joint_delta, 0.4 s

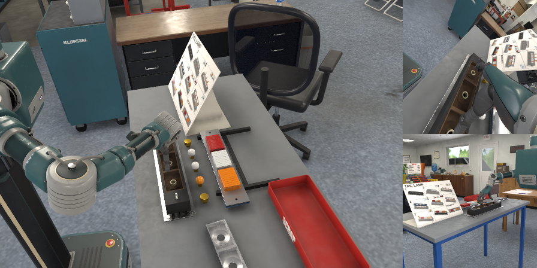R joints 77 44 -92 99 107 -55 -53, 480 -37 78, 0 0 -100, -13 99 0, 96, tips 15 -35 108, 21 127 110, 4 128 110, -13 127 108, -29 117 92. Torso joints 733. Base. Camera 569 -887 828, 4 78 -62, 99 -9 -5

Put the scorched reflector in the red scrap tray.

R474491497481490515483500t500513510i500488509m500489508r500489508l500497503 B500500500
